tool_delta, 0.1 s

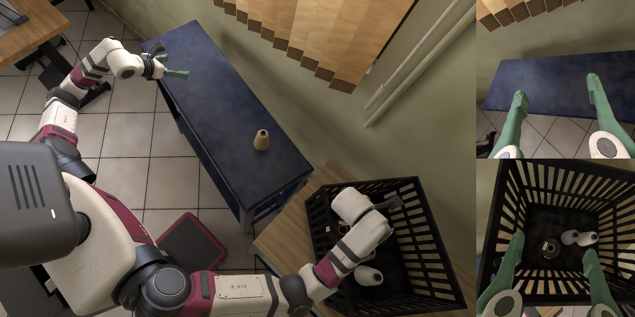R 354 727 102, 54 84 -2, -5 0 -100, 100. L -236 726 648, 53 64 55, 72 0 -69, 100. Camera 1915, -1 93 37, 100 1 0

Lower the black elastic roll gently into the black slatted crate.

R509497462506513491500 L500500501
